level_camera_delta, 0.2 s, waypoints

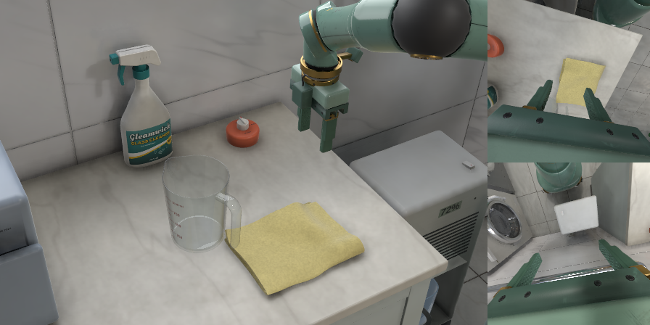R 512 595 1359, 0 100 0, -87 0 -49, 110. L 137 752 1006, 0 100 0, 49 0 -87, 61. Camera 1750, 1 63 78, 100 -1 0

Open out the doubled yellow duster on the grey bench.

R500500500 L498517474500500500502
